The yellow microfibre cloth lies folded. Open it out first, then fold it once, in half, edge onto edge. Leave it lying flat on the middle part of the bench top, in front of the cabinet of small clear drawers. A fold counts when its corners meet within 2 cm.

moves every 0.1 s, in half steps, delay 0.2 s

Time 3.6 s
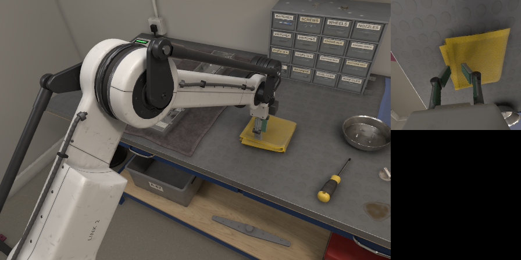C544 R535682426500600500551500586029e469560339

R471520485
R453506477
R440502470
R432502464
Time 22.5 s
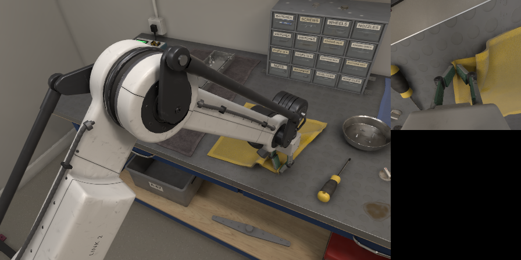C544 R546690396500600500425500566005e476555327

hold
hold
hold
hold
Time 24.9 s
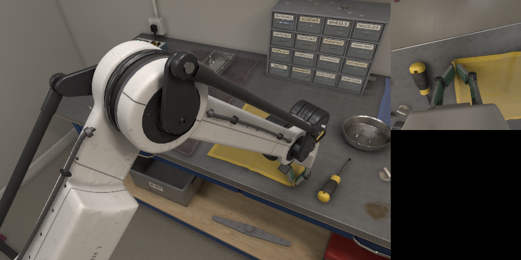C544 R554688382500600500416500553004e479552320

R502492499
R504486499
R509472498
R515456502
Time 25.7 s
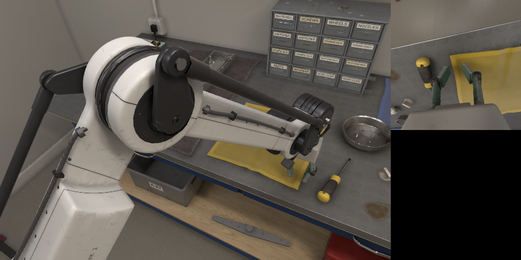C544 R557680383500600500416500553032e478550319

R564476604506500495500
R568490608505500493500
R569498610505500493500
R569504610505500493500
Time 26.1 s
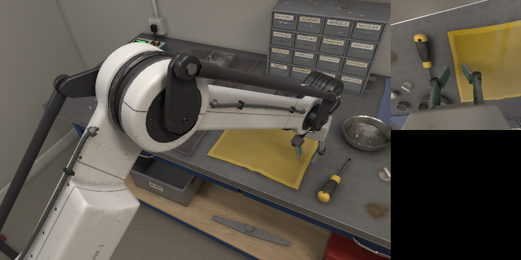C544 R567674398502600502415500553032e481558325

R567506611506500495500
R569506610506500495500
R566506604506500495500
R561506598506500495500
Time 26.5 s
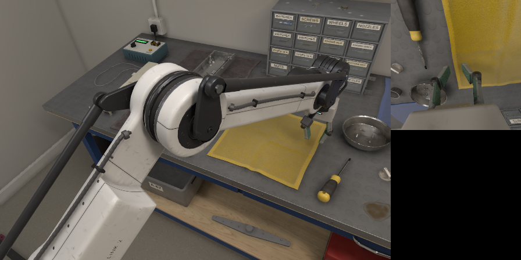C544 R578674416505600504416502553032e488573334

R551506583506500495500
R541504568
R527504543505500496500
R514502522
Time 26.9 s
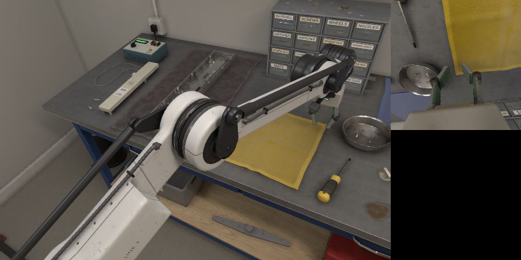C544 R588675431507600506416502554032e493594341

hold
hold
hold
hold
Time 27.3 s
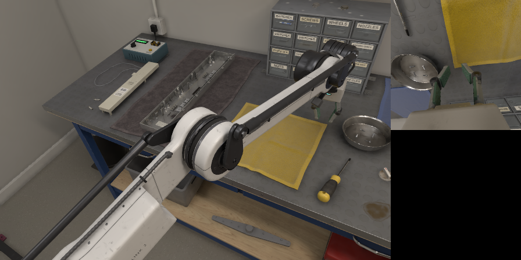C544 R591675435508599508416502554032e494599342

R502518499500502500500
R504538499500504500500
R504556499500506500500
R504564499500506500500
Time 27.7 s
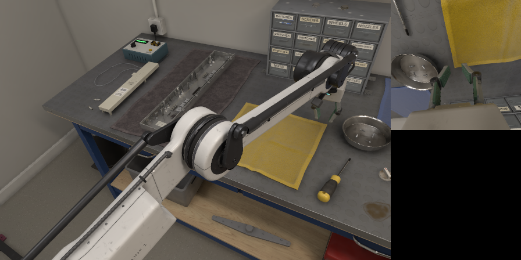C544 R591676435508599508416502554032e494599342

R503562500
R503554500
R500538500
R500520500500500500489
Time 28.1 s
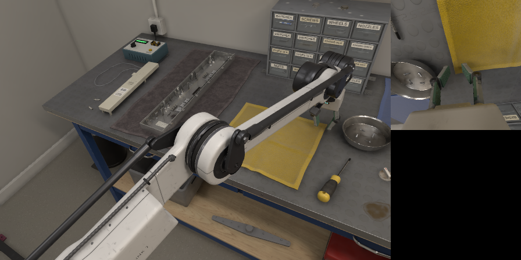C544 R591686435508599508417502556032e495605343

R497510503
R495506504498500501478
R495506504
R495506504500500500493
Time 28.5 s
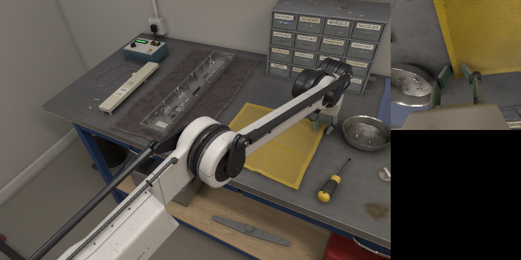C544 R591689435508599508418502556020e495606344

R494506505500500500495
R493506504
R494508505
hold
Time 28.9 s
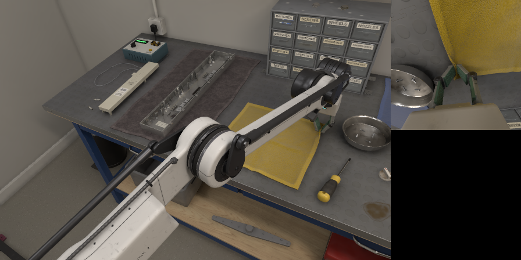C544 R590690436508599508418502557005e495606344

hold
R497506503500500500490
hold
hold
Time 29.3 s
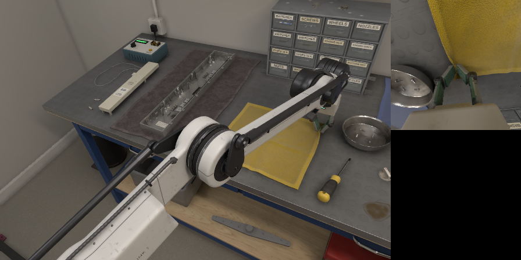C544 R590690436508599507418502557004e495606344

hold
R489482509498500501500
R478456517
R463426524
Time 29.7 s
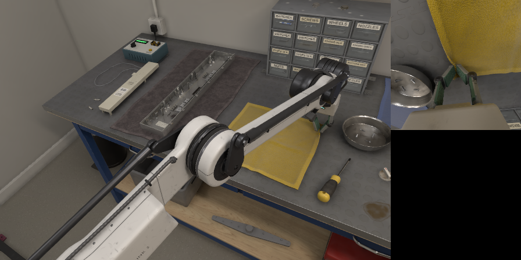C544 R590690436508599507418502556003e494605344

R451404529498500501500
R438396538
R427398547498500504500
R415410555498500504500
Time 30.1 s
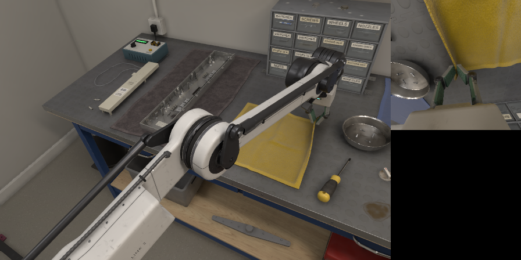C544 R584678440507600507417502556003e490597345

R403426563
R396452569498498504500
R387476572497498503500
R389510573495498504500
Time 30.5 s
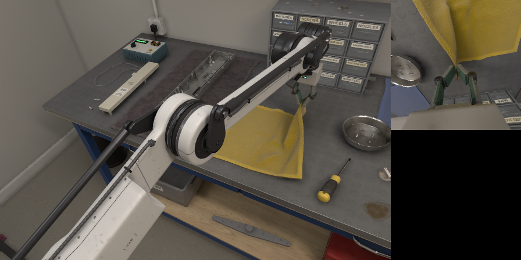C544 R570664449505600506417501556003e483591349

R390536572495500504500
R396562566
R405578561498500504500
R418586552
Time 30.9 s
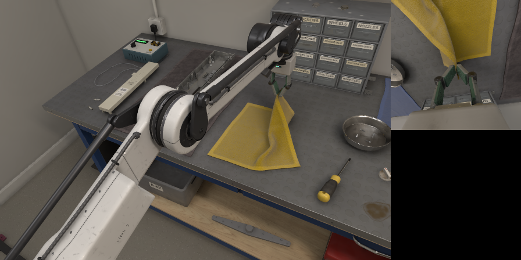C544 R552665461503600504417501556003e476593355

R432584543
R446574536498500501500
R459560525
R475538517
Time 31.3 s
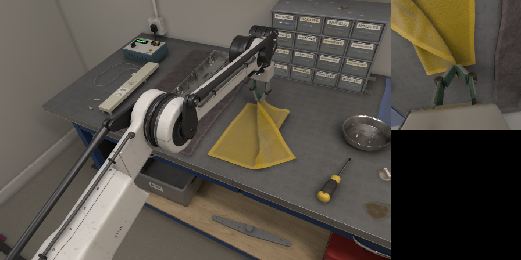C544 R539679470502600503417500556003e471599361

hold
hold
R500502500
hold
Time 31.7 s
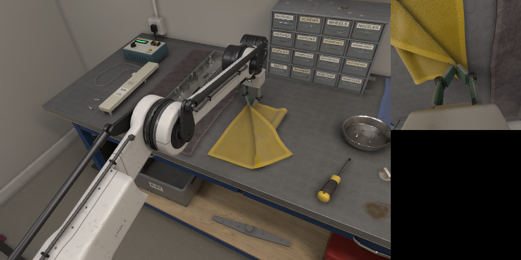C544 R535685473502600502417500556003e470603362

hold
R495504504
R490508506
R485512510
R485512510500500500515
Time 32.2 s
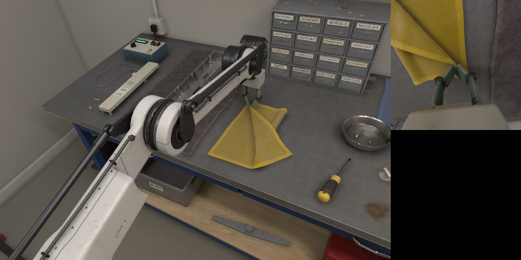C544 R534685473502600503417500556003e470603362

R490506506
R494500502500500500526
R496494501
R496486501
